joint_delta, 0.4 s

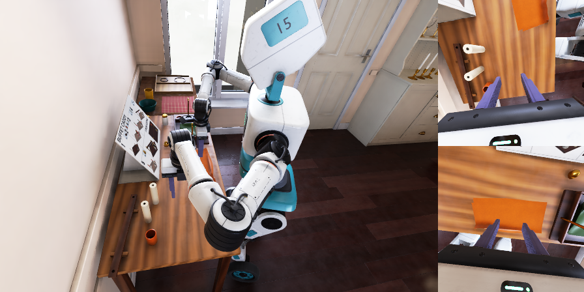R joints 100 21 -102 116 -85 79 74, 345 -41 121, 0 0 -100, 32 -95 0, 62. L joints 117 69 -110 130 -80 88 -12, 340 280 178, 0 0 -100, -94 -33 0, 55. Torso joints 326. Base. Camera 183 759 837, 6 -77 -64, -98 -15 9

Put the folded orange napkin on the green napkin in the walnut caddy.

R433481447484412451495500 B500500500
